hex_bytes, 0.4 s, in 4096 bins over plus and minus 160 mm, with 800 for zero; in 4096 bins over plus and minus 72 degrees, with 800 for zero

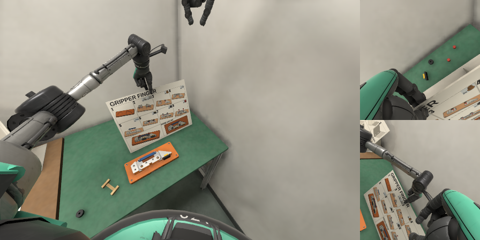R 45 39 411, 0 100 0, -91 0 42, 7, tips 16 31 125, 15 63 125, 6 43 74, -10 41 66, -21 39 59. L -154 340 542, 18 95 -27, 50 -33 -80, 0, tips 15 -40 124, 22 -52 126, 5 -52 125, -10 -40 60, -21 -40 54. Base. Camera 612, 0 71 70, 100 0 0

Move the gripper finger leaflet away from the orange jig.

800800800800800800ECF80080080080080080080080080080080080080080080080598F7B48A88047FFFFF8008008008008008008008008008027F07DF7F97F97E7800800800
